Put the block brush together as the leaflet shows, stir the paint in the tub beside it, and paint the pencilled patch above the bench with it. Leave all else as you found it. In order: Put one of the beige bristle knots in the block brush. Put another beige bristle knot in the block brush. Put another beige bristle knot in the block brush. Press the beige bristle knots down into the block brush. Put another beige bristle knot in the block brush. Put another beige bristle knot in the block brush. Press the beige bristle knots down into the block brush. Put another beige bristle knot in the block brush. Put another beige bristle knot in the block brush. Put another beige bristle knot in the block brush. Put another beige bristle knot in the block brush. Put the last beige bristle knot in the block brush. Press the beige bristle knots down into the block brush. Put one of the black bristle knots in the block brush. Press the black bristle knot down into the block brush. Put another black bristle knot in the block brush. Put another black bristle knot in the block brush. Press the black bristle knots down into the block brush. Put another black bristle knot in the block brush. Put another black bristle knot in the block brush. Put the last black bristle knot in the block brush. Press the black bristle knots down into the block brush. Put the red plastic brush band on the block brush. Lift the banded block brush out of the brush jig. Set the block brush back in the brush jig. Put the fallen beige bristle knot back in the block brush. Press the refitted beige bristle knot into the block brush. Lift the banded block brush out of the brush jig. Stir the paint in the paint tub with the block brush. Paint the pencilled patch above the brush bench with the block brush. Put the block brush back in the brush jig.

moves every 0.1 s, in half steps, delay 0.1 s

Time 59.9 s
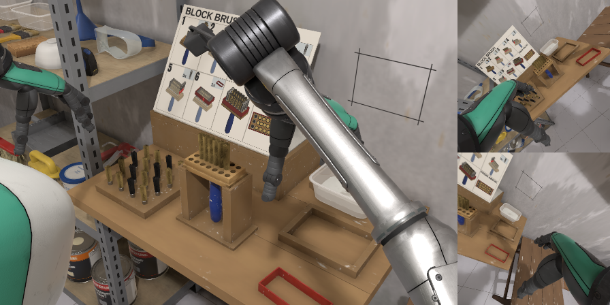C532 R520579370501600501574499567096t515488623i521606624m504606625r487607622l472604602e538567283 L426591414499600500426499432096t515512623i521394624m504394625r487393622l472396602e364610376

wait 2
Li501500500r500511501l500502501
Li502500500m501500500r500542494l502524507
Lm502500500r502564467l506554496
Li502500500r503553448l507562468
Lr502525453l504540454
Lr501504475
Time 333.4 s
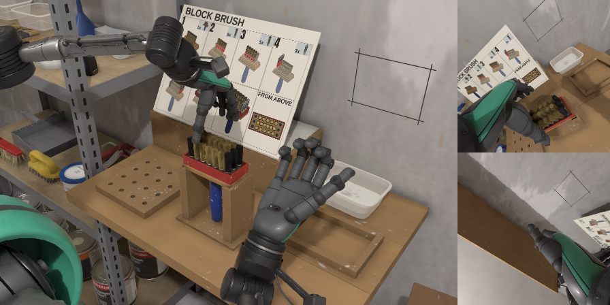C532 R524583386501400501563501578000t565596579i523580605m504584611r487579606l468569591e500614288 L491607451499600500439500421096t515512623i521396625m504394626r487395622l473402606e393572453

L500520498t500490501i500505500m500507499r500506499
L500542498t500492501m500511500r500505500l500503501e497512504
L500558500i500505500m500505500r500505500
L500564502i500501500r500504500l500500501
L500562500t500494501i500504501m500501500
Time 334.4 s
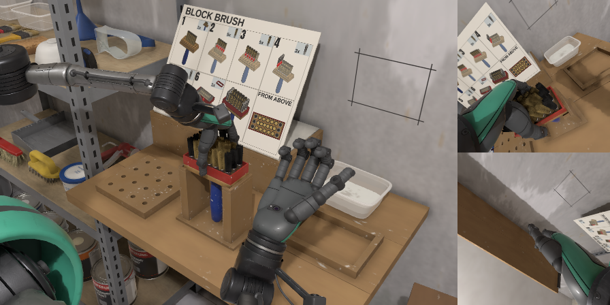C532 R524583386501400501563501578000t565596579i523580605m504584611r487579606l468569591e501614288 L492627450499600500439500421076t515496625i521407626m504404625r488404621l472404606e393580454

Lt500500499i500501500m500502500r500503500l500499500
Lt500491500i500508500m500507500r500508500l500503501
Lt500490500i500511500m500512500r500512500l500508503
Lt500489500i500511500m500512500r500512500l500511503
Lt500497500i500504500m500510500r500505500l500506501
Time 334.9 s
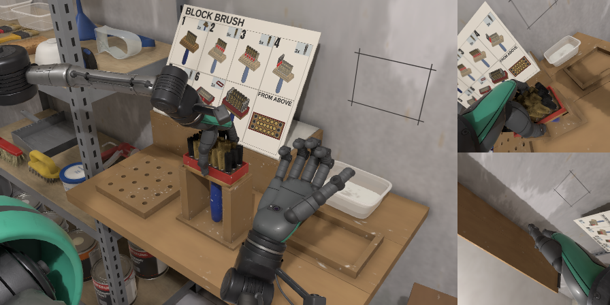C532 R524583386501400501563501578000t565596579i523580605m504584611r487579606l468569591e501614288 L492628451499600500439500421060t515491625i521416626m504415625r488416621l473413610e393581454

Lt500503500i500504500m500505500r500505500l500497499
Lt500496500m500501500r500504500
Lt501479498i500510499m500503499
Lt502466494i500516498m500507498r500504500l499498499
Lt503463492i499518497m500509498r500505499
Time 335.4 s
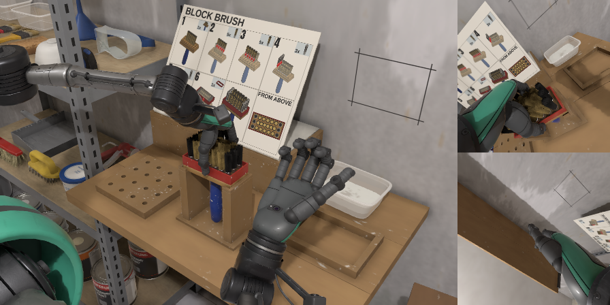C532 R524583386501400501563501578000t565596579i523580605m504584611r487579606l468569591e501614288 L491628451499600500439500421055t515490625i521419625m504419625r487419622l473412610e393581454

L500498500i499519497m500511498
Lt502469493i499518497l500497499
Lt502472495i500515498m500509499
L500498500500500500500t501477496i500512498m500507499r500504500
Lt501480497i500510499m500505499
Lt500484498i500508499r500503500l499497499
Lt500486498i500507499
Lt500486499m501504499
Lt500485498i500508499
Lt500483498m501505499
L500496498t500480498i500509499m500505499
Li500510499m500506499r501503500
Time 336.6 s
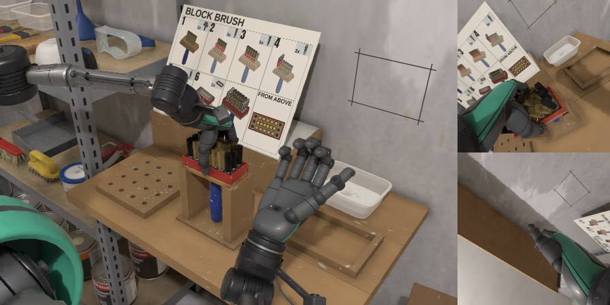C532 R524583386501400501563501578000t565596579i523580605m504584611r487579606l468569591e501614288 L491627451499600500438500421055t515490624i521420625m504420625r487420622l473413610e393581454

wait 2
L500492500t501480498
L500484498
L498476498e500482498
L498472498
L498476498
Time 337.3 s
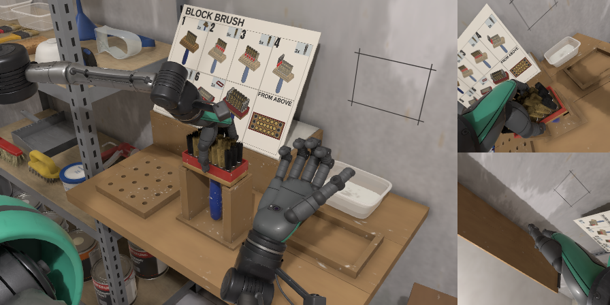C532 R524583386501400501563501578000t565596579i523580605m504584611r487579606l468569591e501614288 L491625450499600500438499421055t515490624i521420625m504420625r488420622l473413610e393579454

hold
L500496500
hold
hold
hold
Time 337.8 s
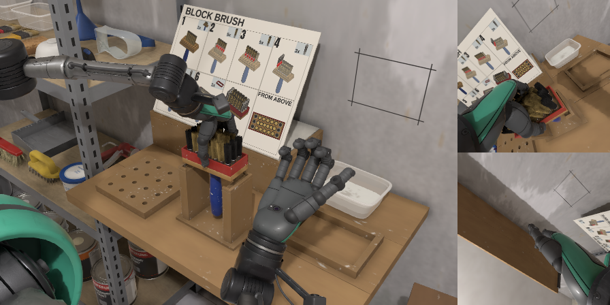C532 R524583386501400501563501578000t565596579i523580605m504584611r487579606l468569591e500614288 L491622450499600500438500421055t516490624i521420625m504420625r488420622l473412610e392578454

L491478489
L481458478
L472448467
R498498498 L465452462
L465460464493500493500
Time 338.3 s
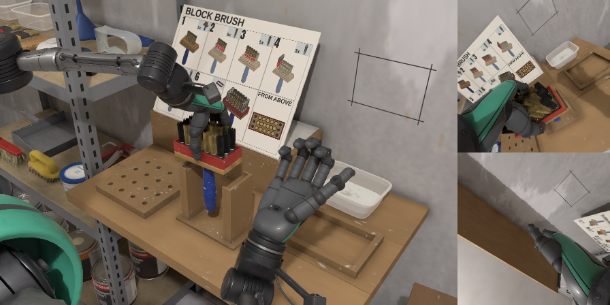C532 R524583386501400501563501578000t565596579i523580605m504584611r487579606l468569591e500614288 L487615445500600500438500421055t516490624i521420625m504420625r488420622l473412610e391575455

L468470472488500485500
L474478483483500480500e453508522
L478484489479500475500
L481486490476500473500
L481484490476500471500
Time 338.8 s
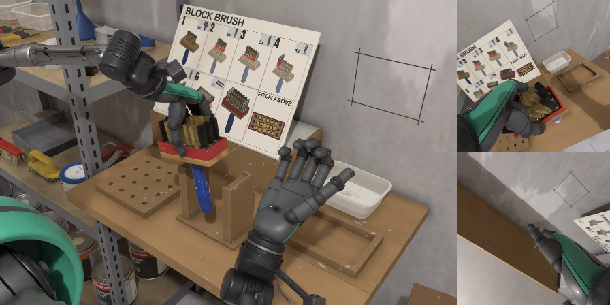C532 R524583386501400501563501578000t565596579i523580605m504584611r487579606l468569591e501614288 L481608439517598487438500421055t516490624i521420625m504420625r488420622l473412609e380576459

L481484490476500471500
L479486491476500471500e439526512
L479486493476500471500t499481498
L481486492478500471500
L481488494478500473500
